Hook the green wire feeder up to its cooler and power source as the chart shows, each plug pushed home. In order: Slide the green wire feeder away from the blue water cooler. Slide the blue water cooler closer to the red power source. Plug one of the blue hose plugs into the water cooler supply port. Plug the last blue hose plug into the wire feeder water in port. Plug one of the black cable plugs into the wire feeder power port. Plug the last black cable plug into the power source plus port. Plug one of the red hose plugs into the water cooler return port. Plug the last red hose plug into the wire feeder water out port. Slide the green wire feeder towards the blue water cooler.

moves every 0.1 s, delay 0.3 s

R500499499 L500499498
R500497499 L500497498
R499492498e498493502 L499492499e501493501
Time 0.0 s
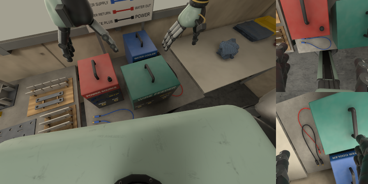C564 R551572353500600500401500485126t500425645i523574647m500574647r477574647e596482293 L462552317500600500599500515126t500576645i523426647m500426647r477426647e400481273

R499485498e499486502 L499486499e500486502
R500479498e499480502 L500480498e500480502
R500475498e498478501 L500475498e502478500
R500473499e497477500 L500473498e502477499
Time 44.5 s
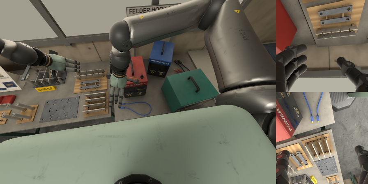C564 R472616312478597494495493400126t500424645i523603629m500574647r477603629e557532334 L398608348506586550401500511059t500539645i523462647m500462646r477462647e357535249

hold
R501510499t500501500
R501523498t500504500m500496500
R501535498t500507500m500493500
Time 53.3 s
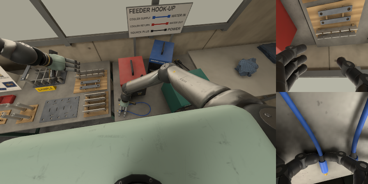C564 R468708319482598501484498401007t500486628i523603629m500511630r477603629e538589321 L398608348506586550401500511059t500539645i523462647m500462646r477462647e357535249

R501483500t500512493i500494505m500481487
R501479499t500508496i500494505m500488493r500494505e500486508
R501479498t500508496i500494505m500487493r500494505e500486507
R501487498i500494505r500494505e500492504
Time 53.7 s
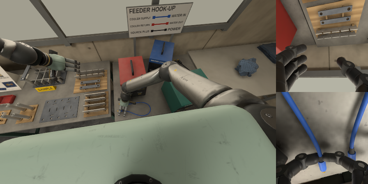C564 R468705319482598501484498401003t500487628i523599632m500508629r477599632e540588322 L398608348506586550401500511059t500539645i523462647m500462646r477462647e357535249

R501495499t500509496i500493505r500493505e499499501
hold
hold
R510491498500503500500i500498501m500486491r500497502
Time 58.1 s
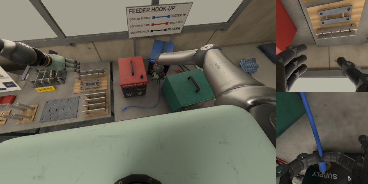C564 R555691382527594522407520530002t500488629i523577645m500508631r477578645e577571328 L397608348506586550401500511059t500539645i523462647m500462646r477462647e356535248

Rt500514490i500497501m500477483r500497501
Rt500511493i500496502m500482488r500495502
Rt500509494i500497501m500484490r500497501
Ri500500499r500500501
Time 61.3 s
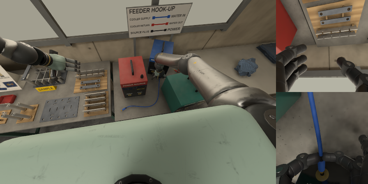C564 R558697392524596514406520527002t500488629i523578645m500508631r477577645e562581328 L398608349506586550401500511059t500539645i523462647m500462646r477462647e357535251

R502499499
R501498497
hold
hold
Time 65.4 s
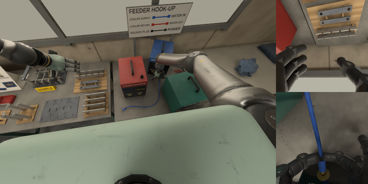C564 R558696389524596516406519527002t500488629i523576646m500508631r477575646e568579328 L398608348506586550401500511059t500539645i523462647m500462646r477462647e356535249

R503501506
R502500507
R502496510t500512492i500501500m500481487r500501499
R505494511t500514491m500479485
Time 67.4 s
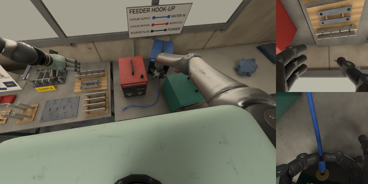C564 R558697391524596515406519527002t500488629i523577646m500508631r477577645e563581328 L398608349506586550401500511059t500539645i523462647m500462646r477462647e357535251

Rt500518487m500473477
Rt500515490i500498501m500477483r500498501
R501499498t500512493i500496501m500482488r500495502
Rt500510494i500497501m500484490r500497502
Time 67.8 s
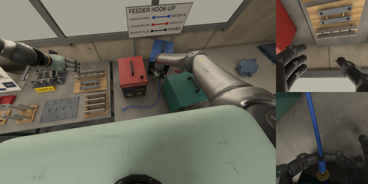C564 R557697389524596516406519527002t500488629i523577646m500508631r477577645e567578327 L397608348506586550401500511059t500539645i523462647m500462646r477462647e356535248

Ri500500499r500500501
R503500499500498500500r500502499
R504500498500497500500
R504500499i500502499r500502499
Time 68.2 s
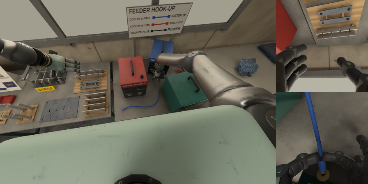C564 R557697389524596516406519527002t500488630i523574647m500508631r477574646e567578328 L398608348506586550401500511059t500539645i523462647m500462646r477462647e356535249

R502499500500499500500
R501499501
R502499503
R503499505
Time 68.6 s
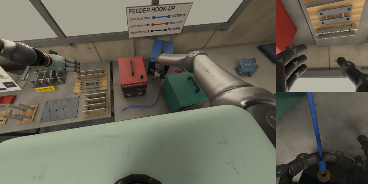C564 R558697389524596516405519524002t500488630i523576645m500508631r477577645e567578327 L397608348506586550401500511059t500539645i523462647m500462646r477462647e356535248

R503498506t500511493i500501500m500482488
R503497506t500513491m500480485
Rt500515490i500501500m500477483
Rt500517488m500475480
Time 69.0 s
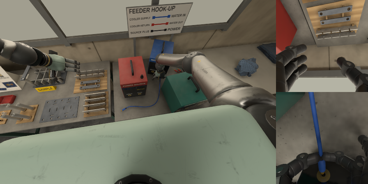C564 R559697390524596515405520523002t500488630i523576645m500508631r477578645e566579328 L398608348506586550401500511059t500539645i523462647m500462646r477462647e357535249

R503498506t500518487m500473478
Rt500520485m500471474
hold
R502497502m500471475
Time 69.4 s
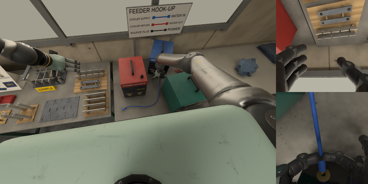C564 R559697391524596515405520523002t500488629i523578645m500508631r477578645e565580328 L398608348506586550401500511059t500539645i523462647m500462646r477462647e357535250

R501497498
R500498496
R498498495
Rt500517488i500499501m500474479r500499500
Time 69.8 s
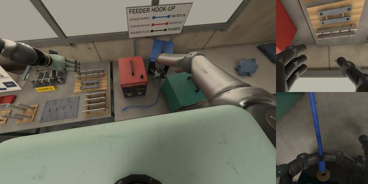C564 R559697390524596516405520524002t500488629i523578645m500508631r477578645e566579328 L398608348506586550401500511059t500539645i523462647m500462646r477462647e357535249

Rt500513491i500495502m500479485r500496502
Rt500510494m500484490
Ri500498501r500499501
Ri500502499r500501499
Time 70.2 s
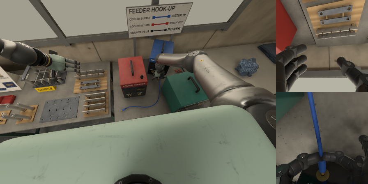C564 R558697389524596516405520524002t500488629i523578645m500508631r477577645e568578327 L397608348506587550401500511059t500539645i523462647m500462646r477462647e356535248

hold
R501500499
R501500500
R502499501
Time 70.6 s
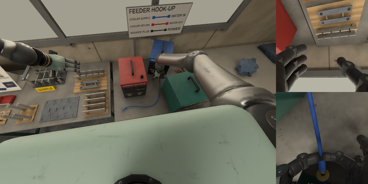C564 R558697389524596516405520524002t500488630i523575646m500508632r477575646e568578328 L397608348506586550401500511059t500539645i523462647m500462646r477462647e356535248

R503498503i500501500r500502500
R502499505
R501499505
hold
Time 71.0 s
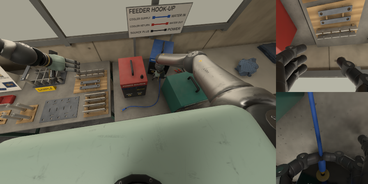C564 R558697390524596516405520524002t500488630i523576645m500508632r477576646e567579327 L398608348506586550401500511059t500539645i523462647m500462646r477462647e356535248

Rt500512492m500481487
Rt500514490m500478484
Rt500516489m500476481r500500499
Rt500518486m500472477
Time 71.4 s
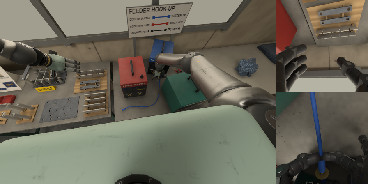C564 R558697391524596516405520523002t500488630i523577645m500508632r477578645e565580328 L398608348506586550401500511059t500539645i523462647m500462646r477462647e357535249

R503498502t500520485m500470474
R503497503
R503497504
R503497505
R503496508
R504496510
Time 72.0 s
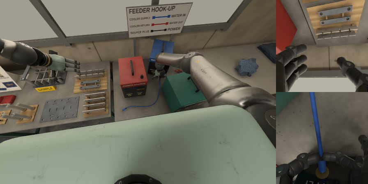C564 R558697392524596516405520523002t500488630i523577645m500508631r477578645e564580327 L398608348506586550401500511059t500539645i523462647m500462646r477462647e356535249

R504496511
R504496509
R503495509
R503494509
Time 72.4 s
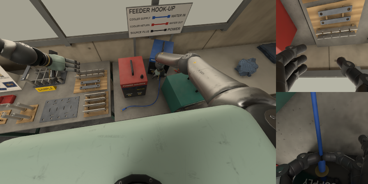C564 R559696394523596515405520523002t500488630i523577645m500508631r477578645e561581328 L398608348506586550401500511059t500539645i523462647m500462646r477462647e357535249

hold
hold
hold
R503497504
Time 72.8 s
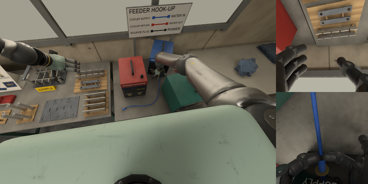C564 R559696395523596515405520523002t500488629i523577645m500508631r477578645e559582328 L398608349506586550401500511059t500539645i523462647m500462646r477462647e357535250

R502498499
R501499496
R500499495
R500498495t500518486m500472476r500499501
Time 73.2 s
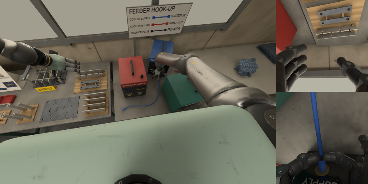C564 R559696394524596516405520523002t500488629i523577645m500508631r477578645e560581328 L398608349506586550401500511059t500539645i523462647m500462646r477462647e357535250

Rt500515489i500497501m500476482r500497502
Rt500514490i500498501m500478484
Rt500516489i500499500m500476481r500499501
Ri500501499m500475480r500501499
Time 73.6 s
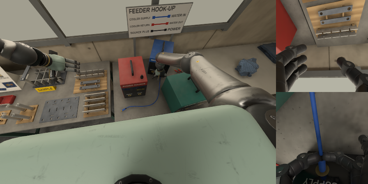C564 R559696393524596516405519524002t500488629i523577645m500508631r477578645e564580327 L397608348506587550401500511059t500539645i523462647m500462646r477462647e356535248

R500500496t500511492i500508496m500482487r500508496
R500500497t500499497i500514493m500499495r500514493
Rt500491500i500520489m500511499r500519489
R500498497t500490501i500517489m500513499r500517489
R499493496t500489501i500513491m500513500r500512491
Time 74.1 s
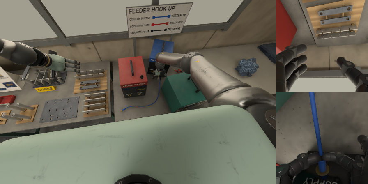C564 R559696393524596516405519524002t500488630i523577645m500508632r477577645e564580327 L397608348506586550401500511059t500539645i523462647m500462646r477462647e356535248

R499485497t500495500i500509493m500506501r500509492
R496478496
R494471494
R495462490t500501500m500499500r500502499
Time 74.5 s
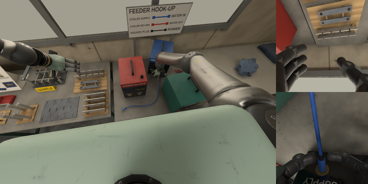C564 R558695393524596516405520523021t500480630i523597634m500519630r477597634e565579328 L398608348506586550401500511059t500539645i523462647m500462646r477462647e356535248

R496453486500500501500e528466504
R498449483500500502500e531463501
R500449480500500503500
R501451476500498503500
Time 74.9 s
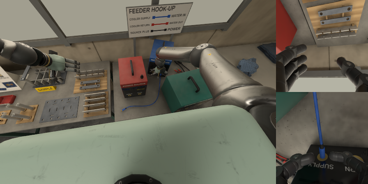C564 R556683390524596516405519524025t500478629i523602630m500521631r477602629e573569329 L398608348506586550401500511059t500539645i523462647m500462646r477462647e356535248

R501452471501496503500
R502460465501493503500
R503466459501489503500e537480482
R503475455501486503500e535484480
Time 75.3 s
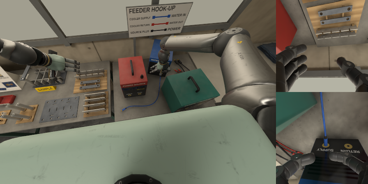C564 R555661382519596518404515522024t500479629i523602630m500520631r477603629e589554328 L398608348506586550401500511059t500539645i523462647m500462646r477462647e356535248

R502485455501484503500
R499493458500482503500
R494497463500481503500
R492500469501482503500
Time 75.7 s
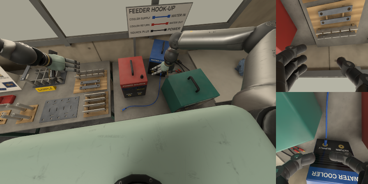C564 R555646366512597523401510507024t500479629i523602630m500520631r477603629e606545320 L397608348506586550401500511059t500539645i523462647m500462646r477462647e356535249

R491502471500482502500
R490504472500481502500
R489505473500481502500
R489505475500482502500e507504493
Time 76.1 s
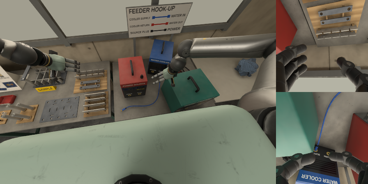C564 R552644350501596527402506480024t500479629i523602630m500520631r477603629e616546312 L397608348506586550401500511059t500539645i523462647m500462646r477462647e356535249

R488505476500482502500e506503495
R486506478500482502500e503505497
R483507478500482502500e501506500
R482508478500481502500e499506502
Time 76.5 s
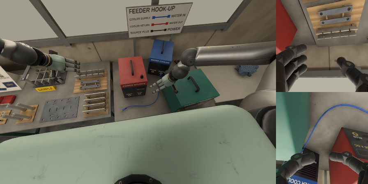C564 R547646338491596525412504453024t500479629i523602630m500520631r477603629e621548307 L397608348506586550401500511059t500539645i523462647m500462646r477462647e356535249

R481509480500482502500
R478511481500482502500
R475511483500481502500
R472515484499481502500
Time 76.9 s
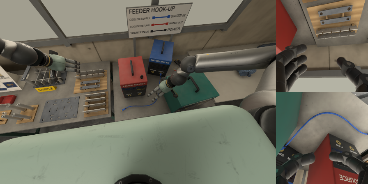C564 R540650329482596522428502431024t500479629i523602630m500520631r477603629e621550307 L397608348506586550401500511059t500539645i523462647m500462646r477462647e356535249

R469517486499482502500
R465518489500482501500e469513523
R461518490500481501500e464514524
R458520489500481501500e460517523
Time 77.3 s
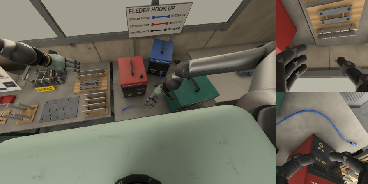C564 R529655322474595515450500414024t500479629i523602630m500520631r477603629e615554312 L397608348506586550401500511059t500539645i523462647m500462646r477462647e356535249

R457521488500482502500e458517520
R459521488500482501500
R461522489500482501500
R461524490499481501500
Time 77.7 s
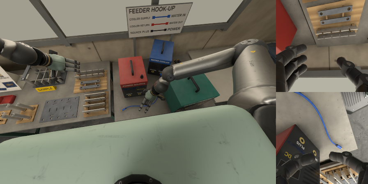C564 R512664317470595507476499403024t500479629i523602630m500520631r477603629e600561322 L397608348506587550401500511059t500539645i523462647m500462646r477462647e356535249

R462526492499481501500
R463531495500482501500
R466535497500484501500
R472534499500486501500e459518498
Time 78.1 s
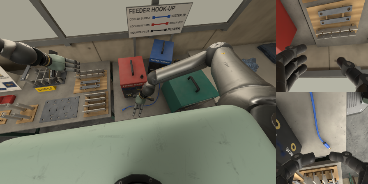C564 R494674313468595497504498400024t500479629i523602630m500520631r477603629e582569328 L397608348506586550401500511059t500539645i523462647m500462646r477462647e356535249

R479530500501489501500e466514496
R485524500501492501500
R490517499500494500500
R496509499
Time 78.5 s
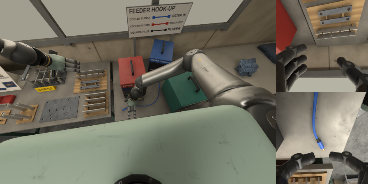C564 R479689311469595489528498404024t500479629i523602630m500520631r477603629e563578328 L398608348506586550401500511059t500539645i523462647m500462646r477462647e357535249

hold
hold
hold
hold
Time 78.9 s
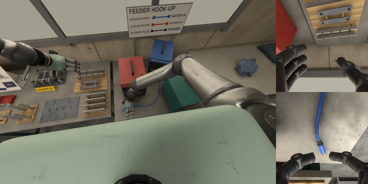C564 R474697311471594486537498407024t500479629i523602630m500520631r477603629e554582327 L398608348506586550401500511059t500539645i523462647m500462646r477462647e357535249

hold
R501498500
hold
hold
hold
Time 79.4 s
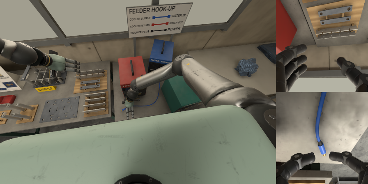C564 R474697311470595486537498407024t500479629i523602630m500520631r477603629e554582327 L398608348506586550401500511059t500539645i523462647m500462646r477462647e357535249

R498508499500497500500
R496516498500494501500
R496519498500494501500
R496519499501496500500
R498515499501498500500
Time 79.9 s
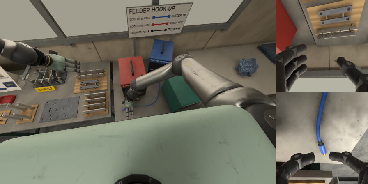C564 R473698312471595486539498408024t500479629i523602630m500520631r477603629e553583326 L398608348506586550401500511059t500539645i523462647m500462646r477462647e357535249

R501511498500499500500
R502507499
R501505499
R501504498i500499501
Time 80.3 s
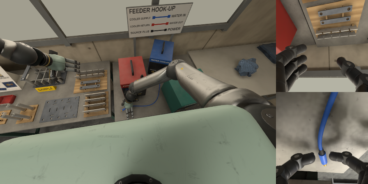C564 R472706311471594484544498410024t500479629i523602630m500520631r477603629e549587323 L398608348506586550401500511059t500539645i523462647m500462646r477462647e357535249

hold
Ri500498501
R502502498t500499501
Rt500500501i500499501m500498500
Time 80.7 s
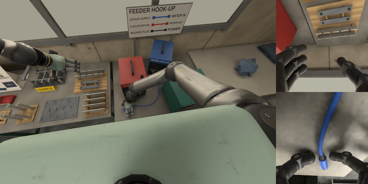C564 R472708311472594483545498411023t500479628i523604628m500520631r477603629e547589323 L398608348506586550401500511059t500539645i523462647m500462646r477462647e357535249

Rt500504501m500495500
hold
Rm500495500
Rt500503500m500495500
Rm500495500
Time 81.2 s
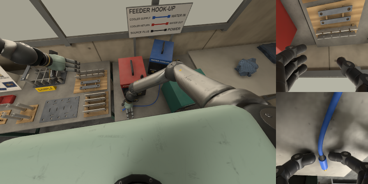C564 R472708311472594483545497411019t500480628i523604628m500517631r477603629e547589323 L398608348506586550401500511059t500539645i523462647m500462646r477462647e357535249

Rt500503500m500495500
Rt500503501m500495500
Rt500503501m500495500
Rt500501499m500496497
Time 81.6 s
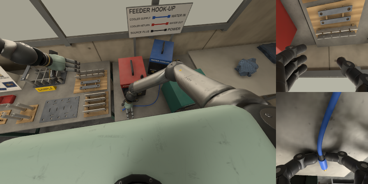C564 R472708311472594483545498411010t500484628i523604628m500512630r477603629e547589323 L398608348506586550401500511059t500539645i523462647m500462646r477462647e357535249

Rt500508495i500496504m500485490r500497502
Rt500515490i500493506m500476481r500494505
Rt500517488i500492507m500474478r500493505
R502498499t500518489m500474479r500494505
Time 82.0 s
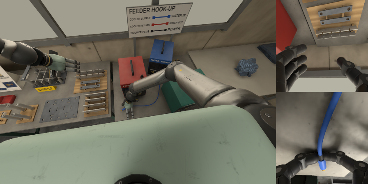C564 R472708311472594483545498411007t500485628i523604628m500510631r477603629e547589323 L398608348506586550401500511059t500539645i523462647m500462646r477462647e357535249

R502494499i500494506r500494505
R501489500i500493506m500474480r500493505
R500484500t500517489i500493506m500473479
R500480500t500515491i500491506m500477483r500493504
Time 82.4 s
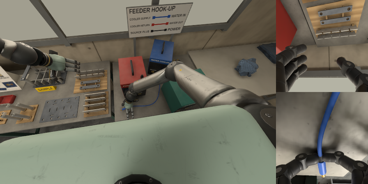C564 R472708311472595483545497411003t500487627i523601630m500507629r477595635e547588323 L398608348506586550401500511059t500539645i523462647m500462646r477462647e357535249

R501479500t500512494i500492506m500481488r500493504
R501486499t500508496i500493504m500486492r500493504
R501494499i500493504r500493504
Rt500509495i500497502
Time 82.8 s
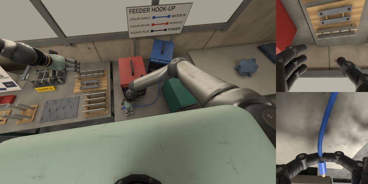C564 R472701311472594484545498411002t500487628i523592638m500507629r477588640e550585325 L398608348506586550401500511059t500539645i523462647m500462646r477462647e357535249

Ri500496502
R502499499
R508493498500504500500i500499501
R517487496500509499500i500498501
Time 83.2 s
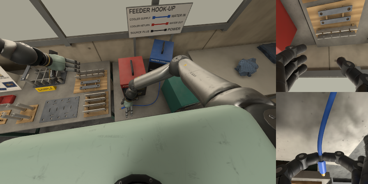C564 R472699311472594484545498411003t500487629i523586642m500508630r477581644e551583326 L398608348506586550401500511059t500539645i523462647m500462646r477462647e357535249

R525480495500513498500e525489506
R529476493500516497500i500502499
R532476493499518497500t500510494i500501499m500484490
R533479492498518497500
